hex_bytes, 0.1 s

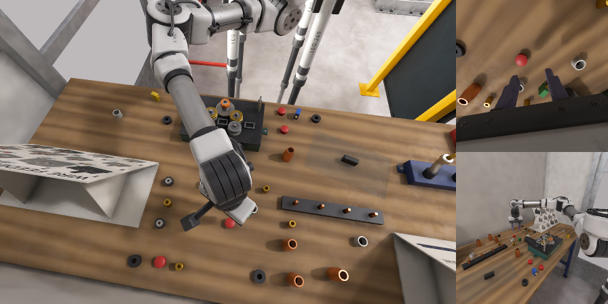R -1 530 110, 1 100 1, -78 1 63, 47. Base. Camera 609, 0 90 44, 100 0 0

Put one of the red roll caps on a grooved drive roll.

8337BD80980080080093A800800800
